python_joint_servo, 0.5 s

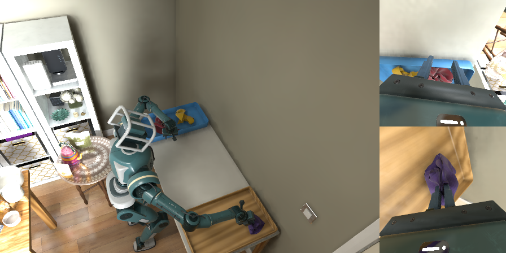R joints 75 57 -91 59 -105 39 -65, 640 -519 836, 58 -15 -80, 78 -20 60, 9. L joints 83 58 -87 130 -102 103 -29, 353 257 912, 4 25 -97, -99 17 0, 46. Torso joints 358. Base. Camera -39 -993 2451, 28 62 -73, 93 -36 4
right.servo_j([1.312, 0.990, -1.596, 1.022, -1.835, 0.685, -1.132])
right.gripper.move(0.009)
left.servo_j([1.449, 1.018, -1.513, 2.264, -1.776, 1.804, -0.512])
left.gripper.move(0.046)
torso.move(0.358)
base.move(0.000, 0.000, 0.000)

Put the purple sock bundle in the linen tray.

right.servo_j([1.281, 0.966, -1.597, 0.979, -1.752, 0.752, -1.204])
right.gripper.move(0.005)
left.servo_j([1.451, 1.018, -1.512, 2.265, -1.775, 1.806, -0.512])
